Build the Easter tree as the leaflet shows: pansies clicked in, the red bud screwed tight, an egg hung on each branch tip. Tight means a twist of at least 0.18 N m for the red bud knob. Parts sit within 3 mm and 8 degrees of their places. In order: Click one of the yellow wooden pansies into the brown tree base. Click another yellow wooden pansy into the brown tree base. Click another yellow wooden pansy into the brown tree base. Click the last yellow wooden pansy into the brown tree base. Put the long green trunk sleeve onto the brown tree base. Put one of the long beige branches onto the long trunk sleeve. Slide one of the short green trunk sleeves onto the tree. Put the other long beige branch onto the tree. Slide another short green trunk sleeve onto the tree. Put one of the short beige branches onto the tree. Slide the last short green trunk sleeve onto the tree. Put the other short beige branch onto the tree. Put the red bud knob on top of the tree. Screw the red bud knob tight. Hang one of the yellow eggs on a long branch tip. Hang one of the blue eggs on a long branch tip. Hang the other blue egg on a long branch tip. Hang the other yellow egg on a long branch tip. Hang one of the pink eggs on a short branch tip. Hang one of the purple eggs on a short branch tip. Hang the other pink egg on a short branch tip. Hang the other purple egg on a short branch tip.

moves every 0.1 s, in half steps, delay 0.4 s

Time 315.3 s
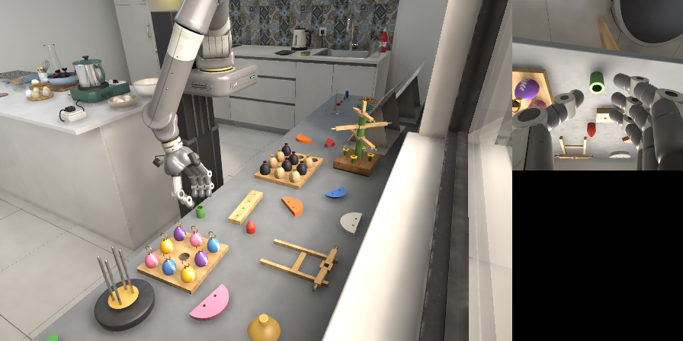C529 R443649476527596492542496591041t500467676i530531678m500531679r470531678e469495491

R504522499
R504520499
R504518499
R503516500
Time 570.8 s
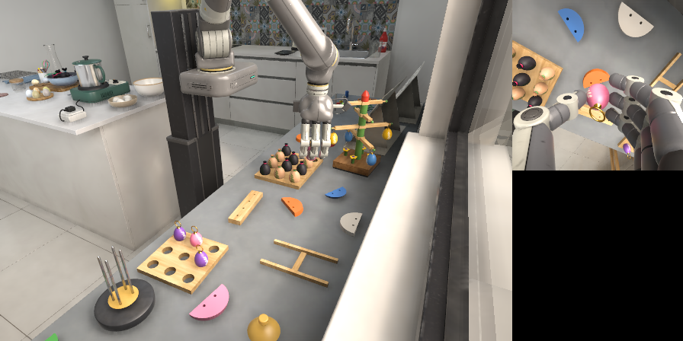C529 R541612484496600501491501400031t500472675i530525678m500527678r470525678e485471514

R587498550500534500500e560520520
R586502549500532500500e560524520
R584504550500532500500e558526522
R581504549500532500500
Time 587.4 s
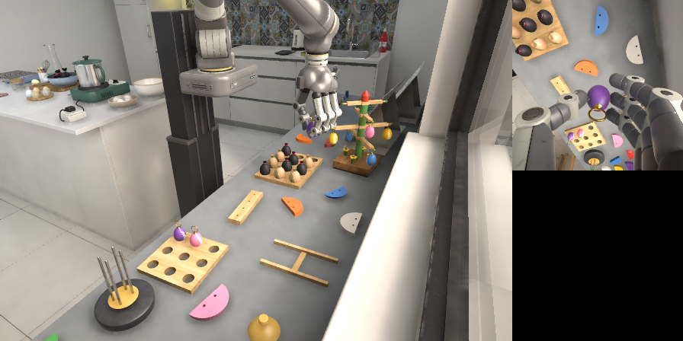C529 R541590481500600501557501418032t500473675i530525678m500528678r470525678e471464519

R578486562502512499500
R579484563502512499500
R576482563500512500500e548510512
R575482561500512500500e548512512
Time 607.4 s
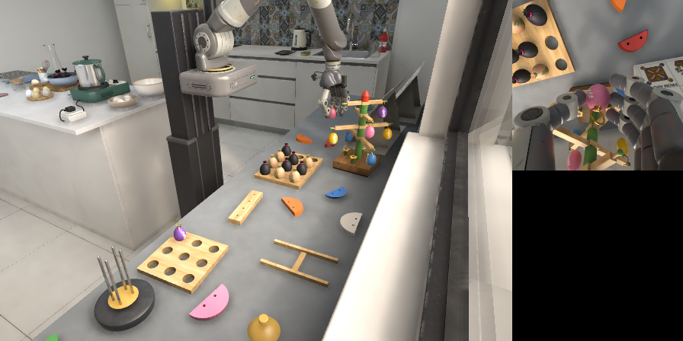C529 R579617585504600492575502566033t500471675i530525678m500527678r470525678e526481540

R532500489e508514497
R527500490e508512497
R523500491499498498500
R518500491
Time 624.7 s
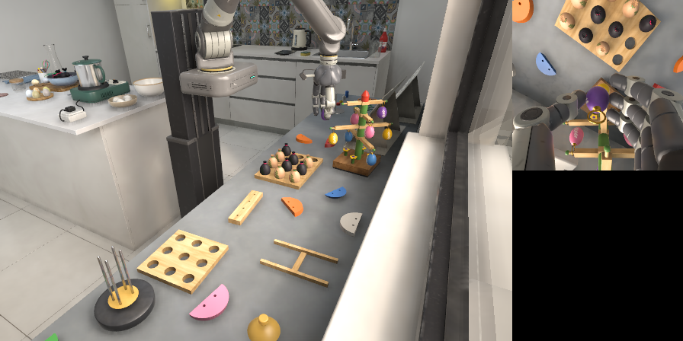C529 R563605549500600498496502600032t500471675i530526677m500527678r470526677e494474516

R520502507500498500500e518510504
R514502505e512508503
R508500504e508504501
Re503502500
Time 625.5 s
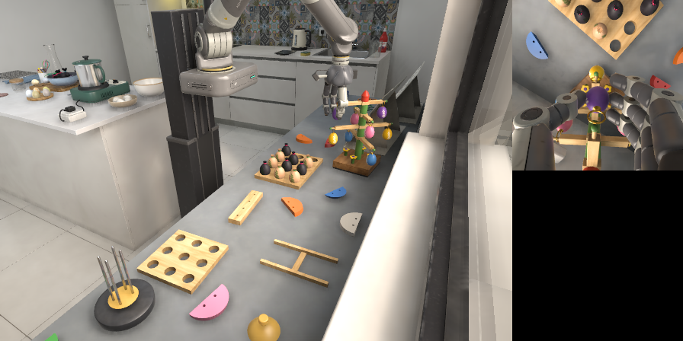C529 R573607553501600498491503600032t500471675i530526677m500527678r470526677e503479516

R509498498
R513498501
R516500501500498500500
R514500502
R514500502
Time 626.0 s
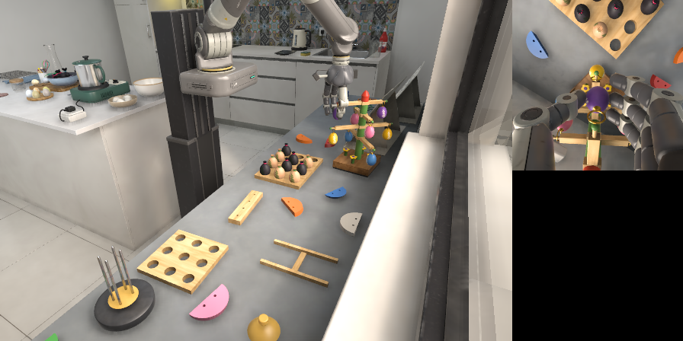C529 R574606553501600498491503600032t500471675i530526677m500527678r470526677e503479516

R516500501
R513500501
R511500502
R510500500
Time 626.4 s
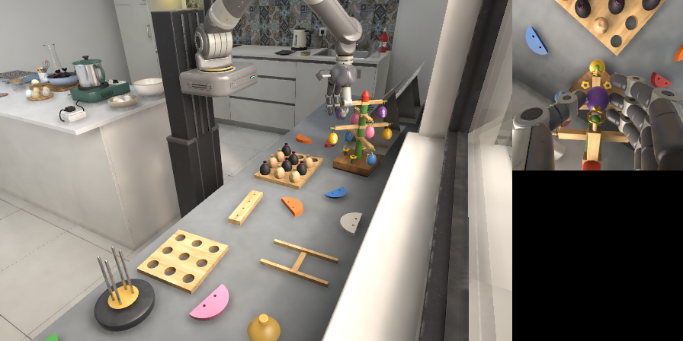C529 R577606553501600498490502600032t500471675i530526677m500527678r470526677e505480517

R506502498
R502504499
R500504500
hold
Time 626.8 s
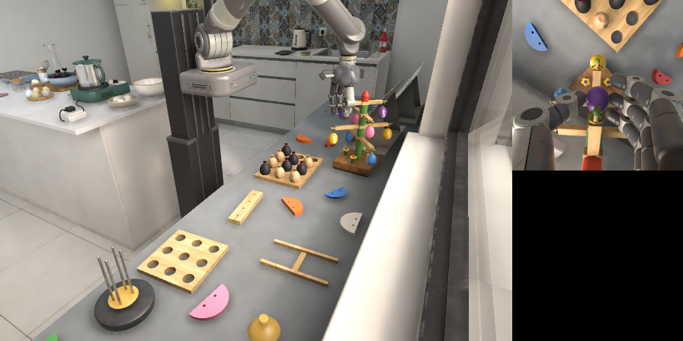C529 R580607553501600498490503600032t500471675i530526677m500527678r470526677e507481517

R498502501
hold
R500500500
hold
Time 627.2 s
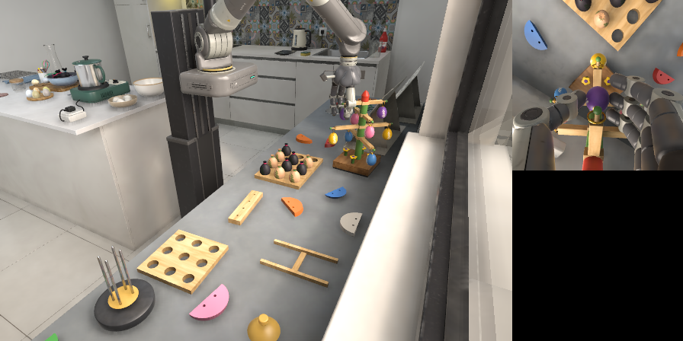C529 R580607553501600498490503600032t500471675i530526677m500527678r470526677e507482517

hold
R500502500
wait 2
R500500500
hold
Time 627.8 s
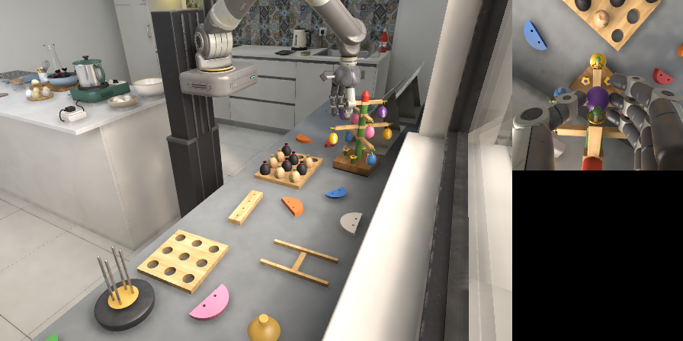C529 R580608553501600498490503600032t500471675i530526677m500527678r470526677e507482517

hold
Rt500501500m500498500
R500500500t500499500m500499500
Rt500498500i500502500m500502500r500502500
Rt500497500i500503500m500503500r500503500
Rt500496500i500505500m500504500r500505500
Rt500494500i500508500m500507500r500508500
hold
Rt500496500
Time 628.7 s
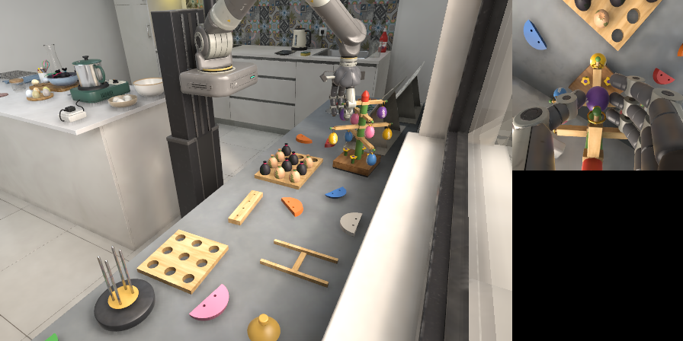C529 R580608553501600498490503600036t500470675i530527678m500528678r470527678e508482517

Rt500497500
hold
hold
Ri500501501r500501501
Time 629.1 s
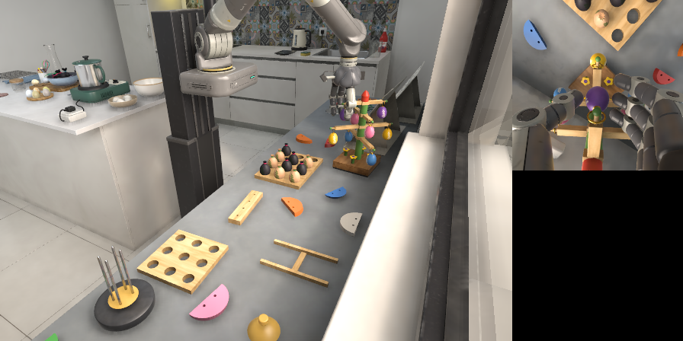C529 R580608553501600498490503600046t500465675i530534678m500534678r470534678e508482517

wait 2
R497496500t500491501i500509500m500509500r500509500
R492492499t500483501i500517500m500517500r500517500
R482486499t500475501i500524500m500524500r500524500
R474478499t500473500i500527500m500527500r500527500
R467468499t500471499i500524499m500528499r500524499
R460460497t500470499i500528499m500523500r500528499
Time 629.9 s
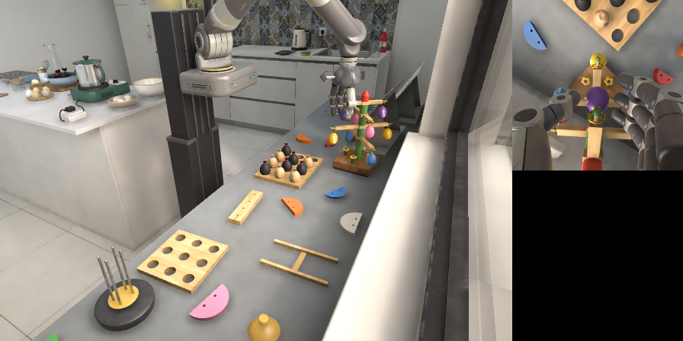C529 R579607553501600498490503600062t500457676i530542679m500542678r470542679e507481517

R453450497t500473499i500521500m500518500r500521500e444462504
R446444495t500484500e435460506
R443446487i500507500m500507500r500507500e430458509
R447450479t500497500i500504500m500507500r500504500e428462511
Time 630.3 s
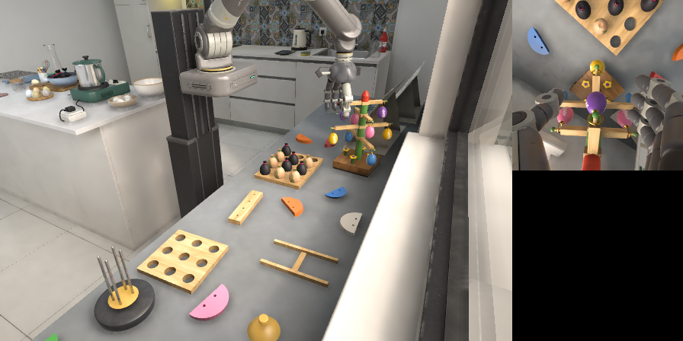C529 R573602553502600497490503599118t500430677i530569679m500571679r470569679e499475518

R454456474t500498499m500506499e433472510
R460464472e440478507
R465470473e450484507
R472474476e458488506
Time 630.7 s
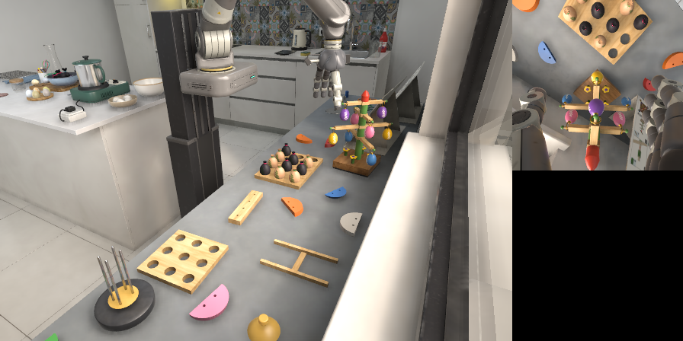C529 R560589551502600497490503599152t500409677i530590678m500587679r470590678e483466520

R477480482e468492507
R482486486
R488490491
R494494495
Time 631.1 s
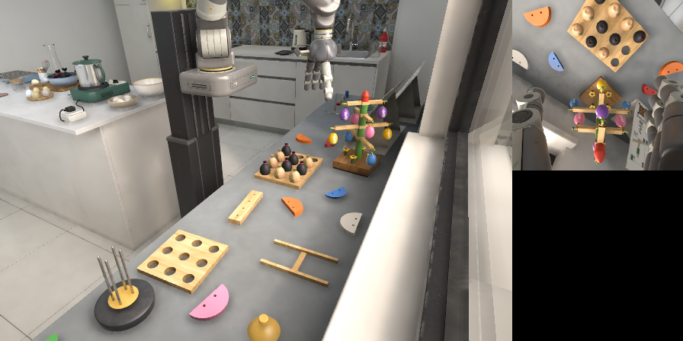C529 R553582546502600498490503599152t500408676i530591678m500591678r470591678e470461522

hold
hold
hold
hold
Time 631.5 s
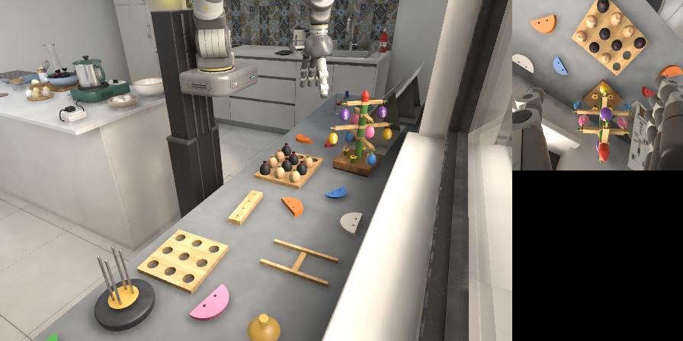C529 R550579543501600498490502600152t500407676i530591678m500591678r470591678e466460523

hold
hold
hold
hold
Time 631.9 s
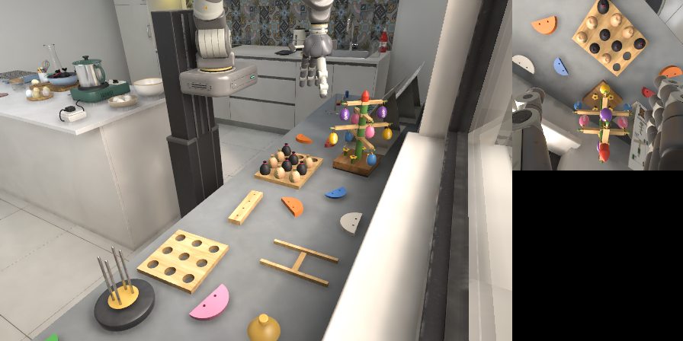C529 R549579543501600498490503600152t500407676i530591678m500591678r470591678e466460523

hold
hold
hold
hold
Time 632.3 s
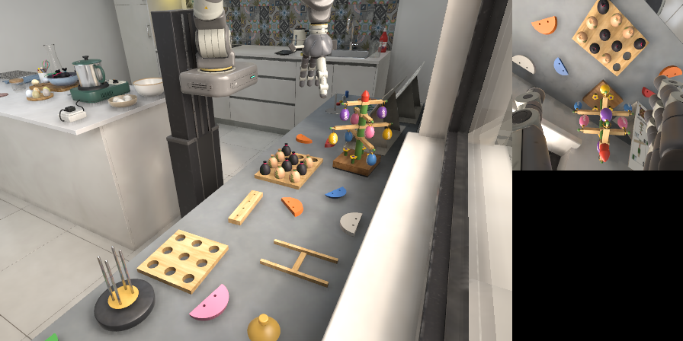C529 R549579543501600498490503600152t500407676i530591678m500591678r470591678e466460523

done
